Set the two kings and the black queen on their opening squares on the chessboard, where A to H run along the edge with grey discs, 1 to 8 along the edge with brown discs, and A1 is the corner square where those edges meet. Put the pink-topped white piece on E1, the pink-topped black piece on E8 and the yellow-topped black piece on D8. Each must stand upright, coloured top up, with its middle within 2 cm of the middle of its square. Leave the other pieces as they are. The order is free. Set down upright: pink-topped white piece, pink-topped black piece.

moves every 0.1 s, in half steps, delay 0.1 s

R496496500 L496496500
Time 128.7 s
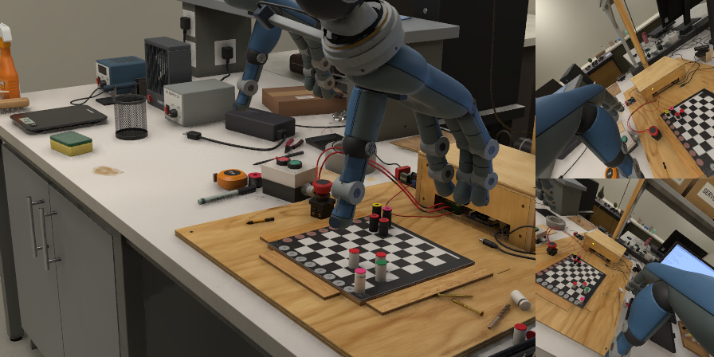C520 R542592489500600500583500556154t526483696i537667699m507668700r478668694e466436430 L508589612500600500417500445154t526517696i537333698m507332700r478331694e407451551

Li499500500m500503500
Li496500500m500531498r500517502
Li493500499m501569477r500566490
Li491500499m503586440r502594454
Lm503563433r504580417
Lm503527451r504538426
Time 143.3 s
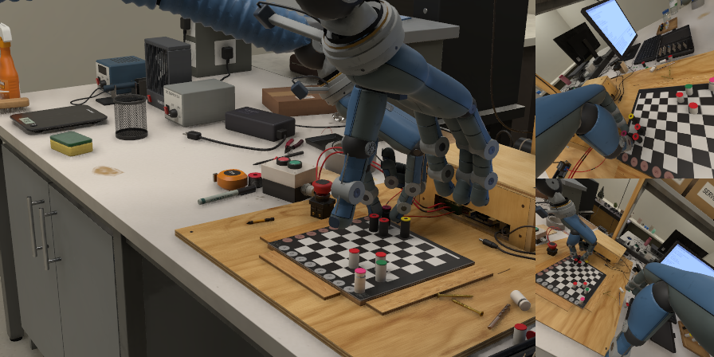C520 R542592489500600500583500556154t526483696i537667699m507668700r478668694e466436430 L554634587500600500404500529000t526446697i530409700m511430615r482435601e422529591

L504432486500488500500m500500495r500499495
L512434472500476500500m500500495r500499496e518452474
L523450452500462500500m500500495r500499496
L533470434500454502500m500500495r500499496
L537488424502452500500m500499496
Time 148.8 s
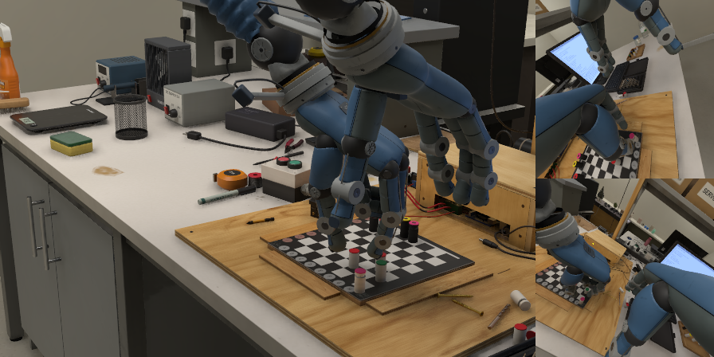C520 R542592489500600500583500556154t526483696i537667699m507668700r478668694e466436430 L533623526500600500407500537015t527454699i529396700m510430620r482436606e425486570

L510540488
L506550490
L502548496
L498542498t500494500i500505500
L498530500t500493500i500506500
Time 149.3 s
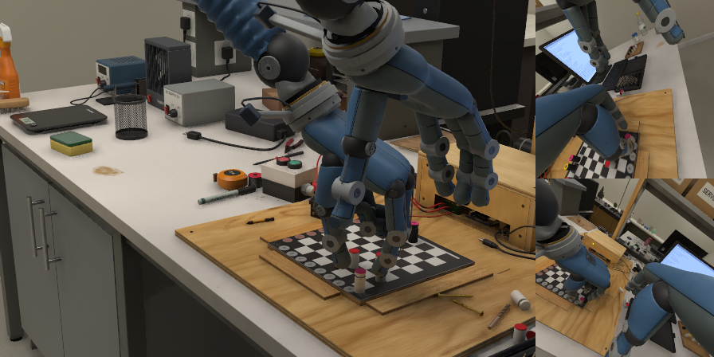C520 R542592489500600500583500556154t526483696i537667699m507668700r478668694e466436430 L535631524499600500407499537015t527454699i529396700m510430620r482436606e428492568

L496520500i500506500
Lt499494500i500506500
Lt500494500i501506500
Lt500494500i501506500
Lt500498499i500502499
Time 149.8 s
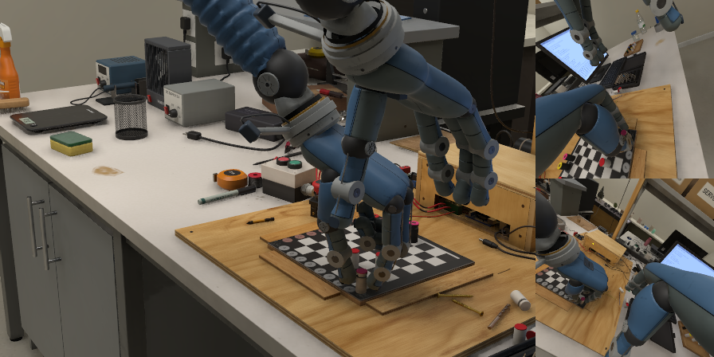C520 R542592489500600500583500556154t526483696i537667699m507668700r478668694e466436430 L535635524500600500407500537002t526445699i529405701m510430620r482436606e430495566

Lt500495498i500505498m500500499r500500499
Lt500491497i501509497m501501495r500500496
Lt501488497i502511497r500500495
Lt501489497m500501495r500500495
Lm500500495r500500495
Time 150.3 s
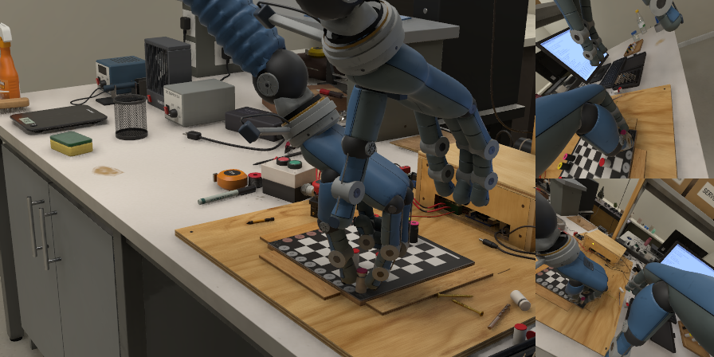C520 R542592489500600500583500556154t526483696i537667699m507668700r478668694e466436430 L536635524500600500407500537000t526443698i529406700m511431615r482435602e430494566

L496486500m500500495r500499495
L496474500i501511497m500500495r500499496
L498454500m500500495r500499496
L496440500m500500495r500499496
L492436508500510500500t502489497m500500495r500499496e473518568
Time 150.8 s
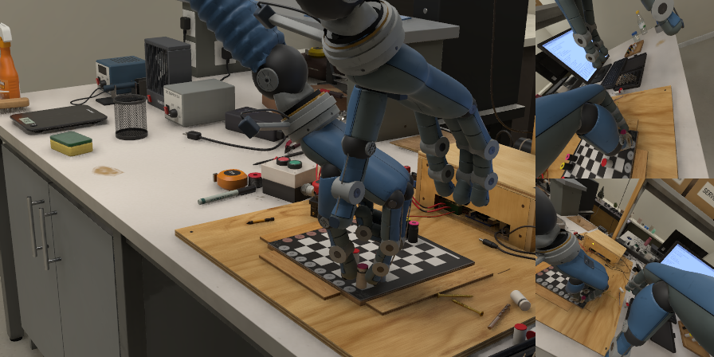C520 R542592489500600500583500556154t526483696i537667699m507668700r478668694e466436430 L536633525500600500407500537000t526443698i529406700m511431609r482434596e429493566

L486438520500522500500m500499496r500499497e461552608
L481454540500534500500m500499497r500498497e450598647
L475468562500542500500m500498497e444630657
L467484576498546502500
L463494582496548500500
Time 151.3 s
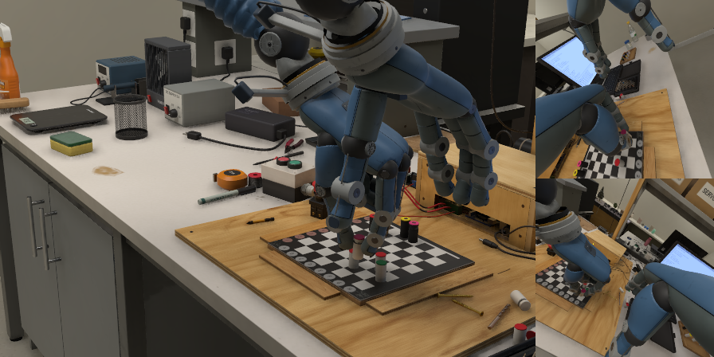C520 R542592489500600501583500556154t526483696i537667699m507668700r478668694e466436430 L533622530500600502415499552000t526443698i529406700m511429602r482432590e419501588

L463502578496546500500
L467510570496542500500
R498496498 L473518552496536502500
L480522536498528502500
L488520520
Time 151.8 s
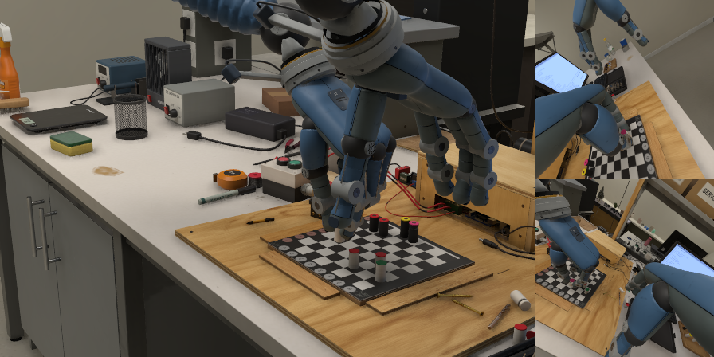C520 R542592489500600500583500556154t526483696i537667699m507668700r478668694e466436430 L528623543501600501432500573000t526443698i529407700m511428601r482432590e412518601

hold
hold
L496498500
hold
hold
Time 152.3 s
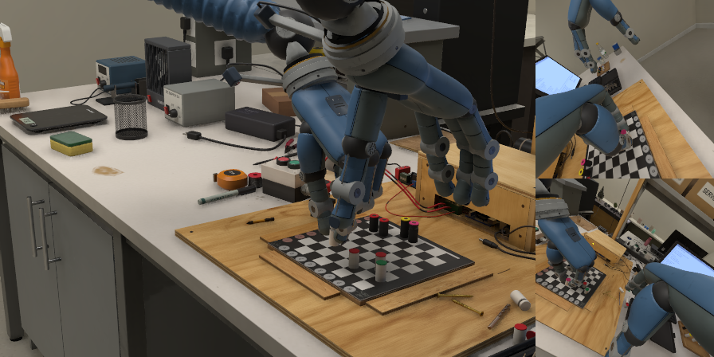C520 R542592489500600500583500556154t526483696i537667699m507668700r478668694e466436430 L527626545500600500437500578000t526443698i529407700m511428601r482432590e412524602

hold
hold
hold
L498496502
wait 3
L498516500
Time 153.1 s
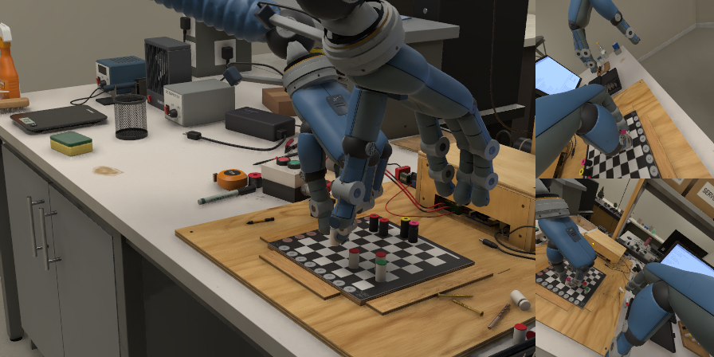C520 R542592489500600500583500556154t526483696i537667699m507668700r478668694e466436430 L527625545500600500437500578000t526443698i529407700m511428601r482432590e412523602

L498534502
L498548502
L496548502
L496536500
L496526500t502492498i501508498
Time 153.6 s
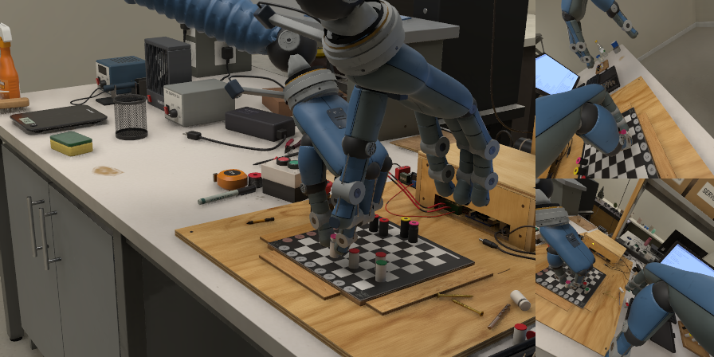C520 R542592489500600500583500556154t526483696i537667699m507668700r478668694e466436430 L527632545500600500437500578000t526443698i529407700m511428601r482432590e413527601

L496514500t500497499i500503499
Lt500501500i500499500
L496502500t500502500i500498500
Lt500503500i500497500
Lt500504500i499496500
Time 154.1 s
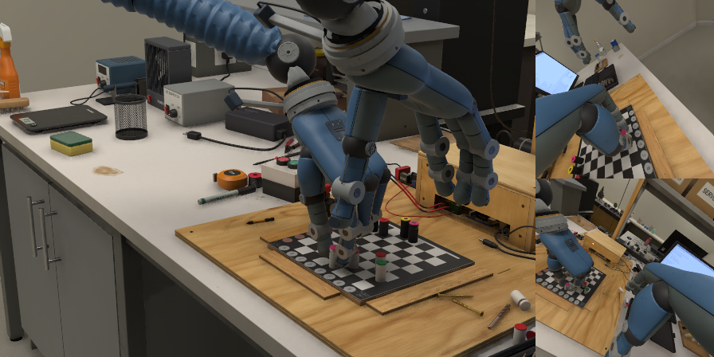C520 R542592489500600500583500556154t526483696i537667699m507668700r478668694e466436430 L527636545500600500437500578003t526445698i529405701m511428601r482432590e413529601

Lt500508500i499492500m500502508r500502507
Li499494500m500501506r500504510
Lm500501512r500504511
Lm500500507r500501509
L498494500t501500500m500499507r500500506
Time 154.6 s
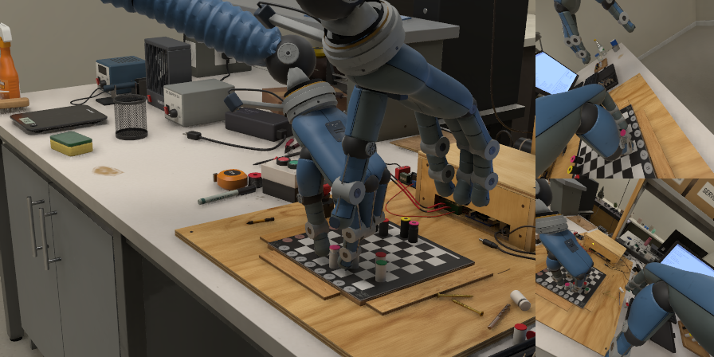C520 R542592489500600500583500556154t526483696i537667699m507668700r478668694e466436430 L527636545500600500437500578014t526453698i528397701m511430611r482436601e413529601

L498486500m499500504r500499504e504514496
L498474500m499500504r500500502
L496454500m500500503
L496436502m500500503
L492410502
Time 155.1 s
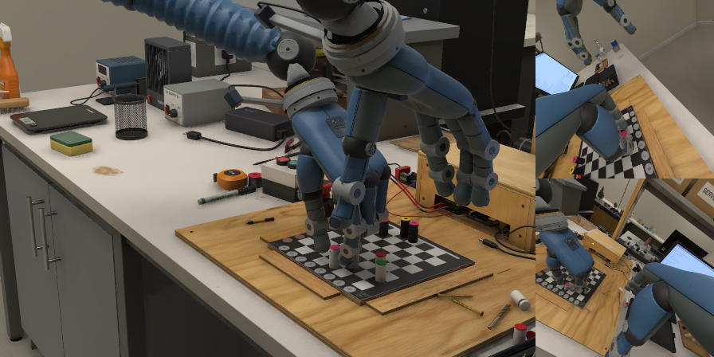C520 R542592489500600500583500556154t526483696i537667699m507668700r478668694e466436430 L527633545500600500437500578014t527453698i528397701m511430617r482435606e413529602

L484394506t500503500i500498500
L464384518t500511500i499489499e470446522
L442382531t500519500i498481499e448446539
L419398545t500517500
R496496502 L405416555i499490500
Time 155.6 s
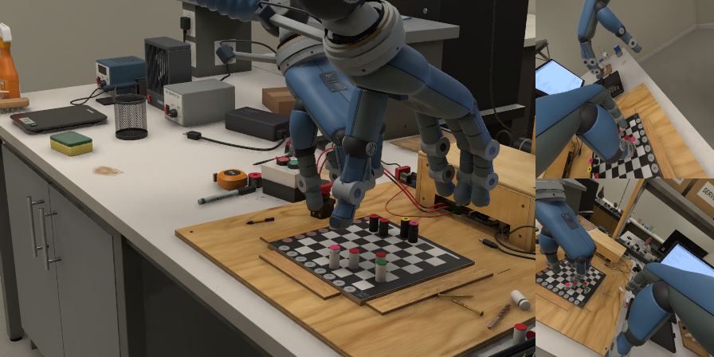C520 R542592489500600500583500556154t526483696i537667699m507668700r478668694e466436430 L522612548501600501437500578034t527466698i527383700m511430620r482436606e403513608

L403438555
L411454549
L426464539
L442472531
L462482518
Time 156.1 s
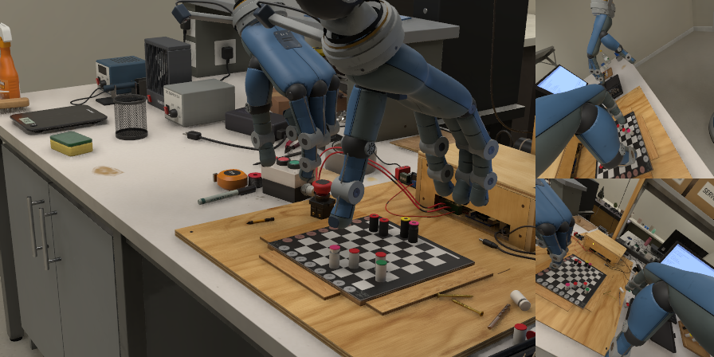C520 R542592489500600500583500556154t526483696i537667699m507668700r478668694e467436430 L507602557503600500437501578044t527473698i527377700m511430620r482436606e389507617

hold
hold
hold
hold
hold
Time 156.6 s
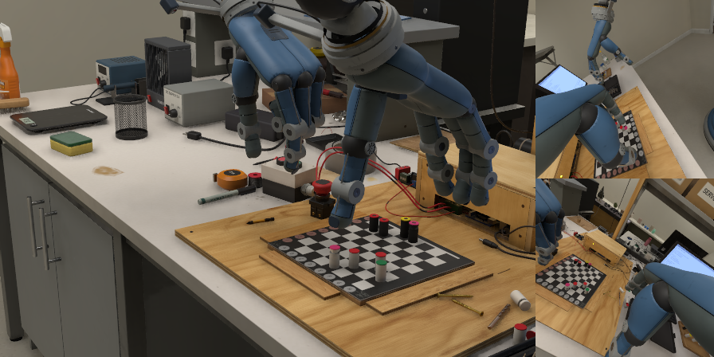C520 R542592489500600500583500556154t526483696i537667699m507668700r478668694e466436430 L502600559501600500437500578044t527473698i527377700m511430620r482436606e385506618

hold
hold
hold
hold
hold
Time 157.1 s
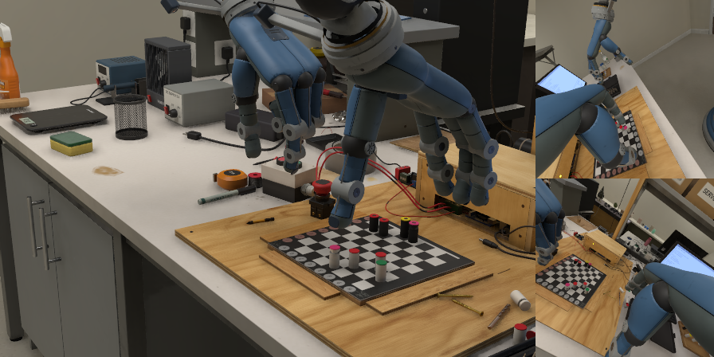C520 R542592489500600500583500556154t526483696i537667699m507668700r478668694e466436430 L502600560500600500437500578044t527473698i527377700m511430620r482436606e385506618

hold
hold
hold
hold
hold
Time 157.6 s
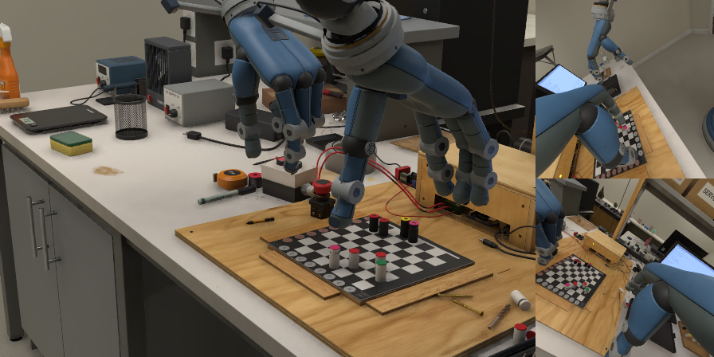C520 R542592489500600500583500556154t526483696i537667699m507668700r478668694e466436430 L502600560500600500437500578044t527473698i527377700m511430620r482436606e385506618

done
